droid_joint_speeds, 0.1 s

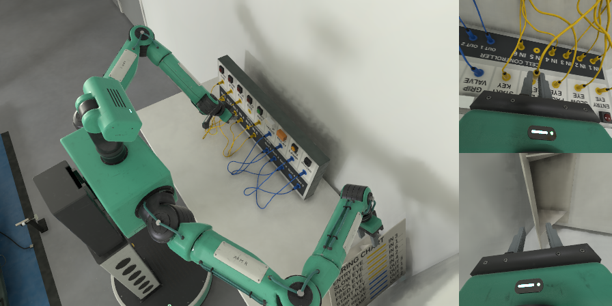R joints 119 74 -123 93 66 -88 23, 570 -652 1094, 11 -51 -85, 11 86 -50, 44. L joints 105 33 -121 116 -134 60 -85, 625 112 1008, 63 -7 -77, 11 99 0, 13. Torso joints 694. Base. Camera -26 -627 2127, 37 43 -82, 77 -64 0

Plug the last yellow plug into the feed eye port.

[0.00, 0.01, 0.00, 0.02, -0.01, 0.00, 0.02, 0.60, -0.08, -0.06, -0.01, -0.33, 0.09, -0.29, -0.19, 1.00, 0.007, 0.000, 0.000, 0.00]
